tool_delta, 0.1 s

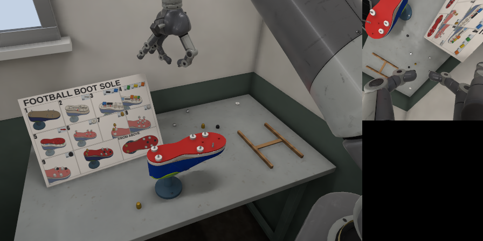R -28 329 775, 1 100 0, -82 0 57, 26, tips 0 -26 158, 30 125 157, 0 24 161, -30 125 157. Base. Camera 656, -1 59 81, 100 2 0

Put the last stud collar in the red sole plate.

R499499500500500500501t500500500i500500500m500500500r500499500 B500500445
